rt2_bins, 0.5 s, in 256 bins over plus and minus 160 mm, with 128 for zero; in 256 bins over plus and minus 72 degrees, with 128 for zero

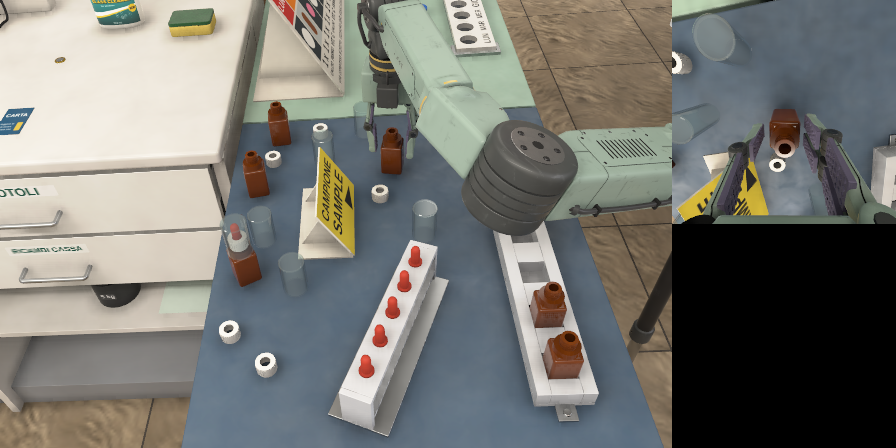R 648 -194 59, 0 0 -100, -98 19 0, 50. Base. Camera 697 639 715, 5 -70 -71, -100 1 -8

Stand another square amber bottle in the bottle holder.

0 128 128 127 128 128 128 200 128 128 128
